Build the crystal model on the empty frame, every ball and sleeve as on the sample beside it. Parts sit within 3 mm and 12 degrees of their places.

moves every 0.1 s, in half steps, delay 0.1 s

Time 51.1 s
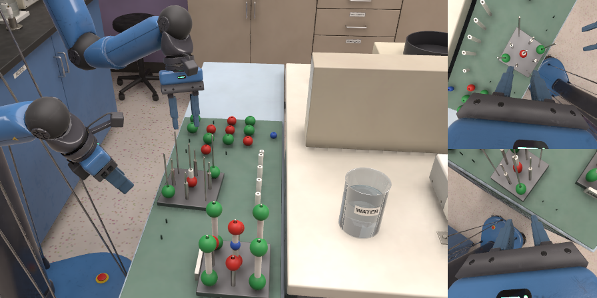C535 R445649437540587529559500419037e345614441 L476636473507594467402500481038e409612526

R545442567494488509500 L521506604496504501500
R551454572494486509500 L536512601496506501500
R556472575494486509500 L546514597498506500500
R557494579494486509500 L553516594502504500500
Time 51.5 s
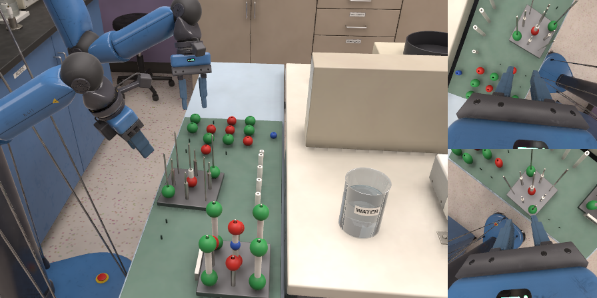C535 R456638452531591527566499425037e362617435 L482638496506593463401500485038e406614535

R555512582493486507500 L557518591506504501500
R553526582493486507500 L559516591508504501500
R553536578493484507500 L561516589510504500500
R550546574493484507500 L564516586513504502500
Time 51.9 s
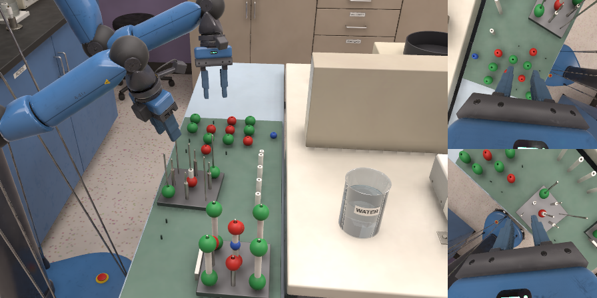C535 R468641471522594524574500433037e381615439 L495641516504594466401500488038e415611539

R549552570493486505500 L568516585514504501500
R549556568493486505500 L567516581516504499500
R547560567493486505500 L560514573514502500500
R542560562492490503500 L544510553510500500500
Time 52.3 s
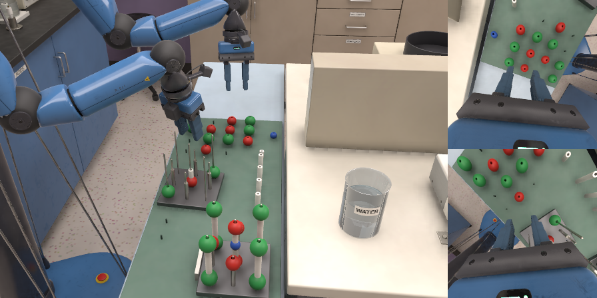C535 R479653487514597520581500442037e395611446 L509645535502597476400500491038e428605544

R536554554494492503500 L528506532
R527540538 L513502514
R516526522
R507514507
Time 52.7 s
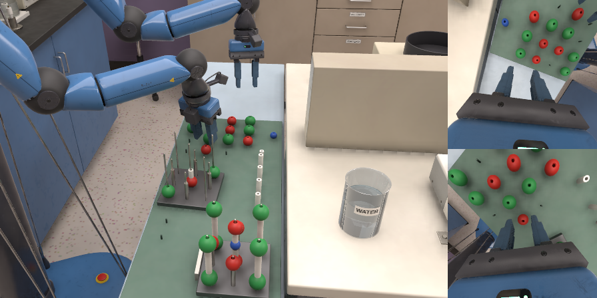C535 R487664498511598517584500446037e407604454 L515647541501598479400499491038e435601546

hold
hold
hold
R500514500
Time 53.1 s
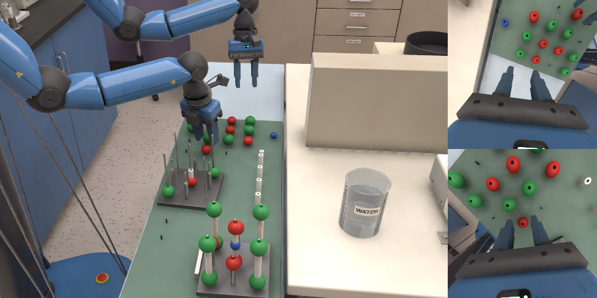C535 R487665498511598518584500446037e408603455 L514647541502598479400500491038e435601546

R498526502
R498530502
R498528500
R498520498
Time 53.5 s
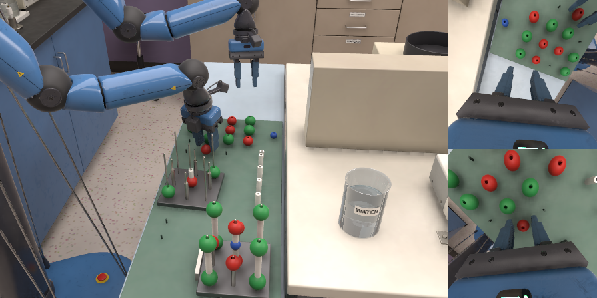C535 R487670499511598518584500446037e408603455 L515647541502598479400500491038e435601546

R500510498500500500484
R500506500
R500502500
hold
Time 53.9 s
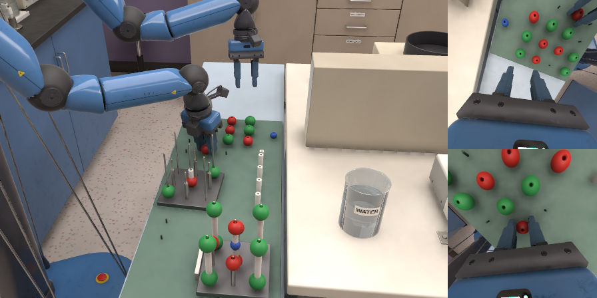C535 R487673499511598518584500446027e409603455 L515647541502598479400500491038e435601546

hold
hold
R500500500500500500490
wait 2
R500478500 L497502496
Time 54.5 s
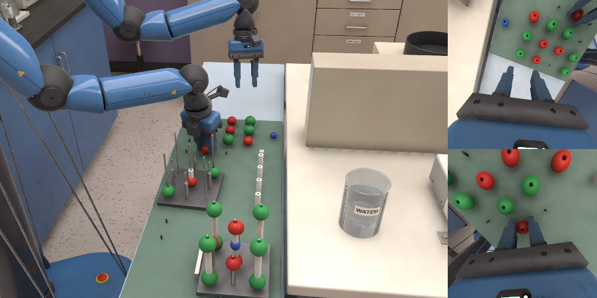C535 R487673498511598518584500446027e409603455 L515647541502598479400500491038e435601546

R498456498 L494506491
R484448491 L491512483
R469446483500502500500 L488516476
R450442472500504500500 L482524469
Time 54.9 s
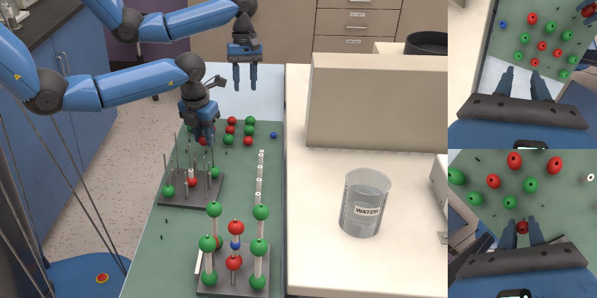C535 R485664497511598518584500445027e406604454 L513649538502598479400500491038e433602545

R437440465500508500500 L479530463
R432442461500510500500 L476534458
R434442459498508502500 L473536454
R437442452498508502500 L476536456
